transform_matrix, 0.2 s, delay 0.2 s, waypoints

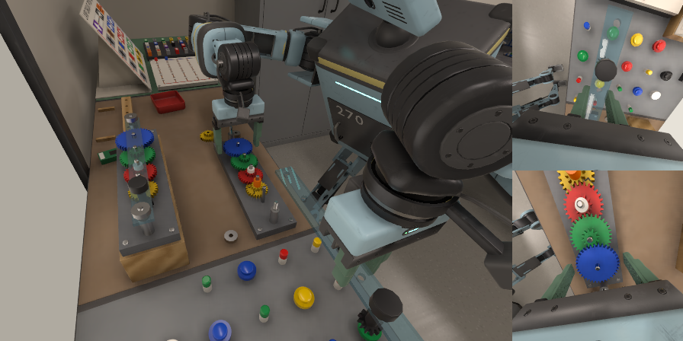R 447 -148 61, 0 0 -100, 96 -29 0, 89. L 570 254 172, 0 0 -100, 96 -30 0, 29. Base. Camera 771 291 458, -50 -56 -66, -77 63 5
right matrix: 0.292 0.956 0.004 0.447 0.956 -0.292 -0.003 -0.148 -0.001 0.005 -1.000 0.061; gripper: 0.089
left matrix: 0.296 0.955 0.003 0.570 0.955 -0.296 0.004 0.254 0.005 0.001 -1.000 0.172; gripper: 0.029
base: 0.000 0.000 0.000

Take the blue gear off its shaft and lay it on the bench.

right matrix: 0.287 0.958 0.004 0.447 0.958 -0.287 0.000 -0.148 0.001 0.003 -1.000 0.061; gripper: 0.062
left matrix: 0.286 0.958 0.003 0.570 0.958 -0.286 0.004 0.254 0.005 0.001 -1.000 0.172; gripper: 0.018
base: -0.001 0.000 0.000
